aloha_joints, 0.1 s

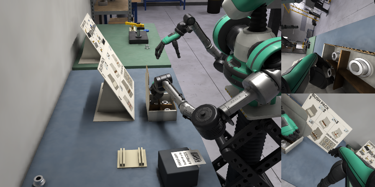R joints -13 35 52 143 61 -104 4, 306 -394 188, 0 0 -100, 100 0 0, 96, tips 15 -12 123, 21 106 124, 4 106 125, -13 107 122, -28 104 102. L joints 59 15 -77 96 65 -49 -57, 413 -171 34, 46 -24 -86, 47 88 0, 14, tips 15 -25 124, 15 -64 126, 7 -45 63, -10 -42 56, -22 -42 51. Torso joints 288. Base. Camera 548 1037 717, -5 -88 -47, -100 6 -1
[1.034, 0.270, -1.341, 1.669, 1.131, -0.858, -0.992, 0.15, 0.015, -0.025, 0.124, 0.015, -0.064, 0.126, 0.007, -0.045, 0.063, -0.010, -0.042, 0.056, -0.022, -0.042, 0.051, -0.226, 0.608, 0.907, 2.503, 1.058, -1.812, 0.076, 1.00, 0.015, -0.012, 0.123, 0.021, 0.106, 0.124, 0.004, 0.106, 0.125, -0.013, 0.107, 0.122, -0.028, 0.104, 0.102, 0.288, 0.000, 0.000, 0.000]

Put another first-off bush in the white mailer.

[1.034, 0.269, -1.341, 1.669, 1.131, -0.858, -0.991, 0.15, 0.015, -0.024, 0.124, 0.015, -0.065, 0.125, 0.007, -0.045, 0.064, -0.010, -0.042, 0.056, -0.021, -0.041, 0.051, -0.226, 0.608, 0.907, 2.503, 1.058, -1.812, 0.076, 1.00, 0.015, -0.012, 0.123, 0.021, 0.106, 0.124, 0.004, 0.106, 0.125, -0.013, 0.107, 0.122, -0.028, 0.104, 0.102, 0.288, 0.000, 0.000, 0.000]
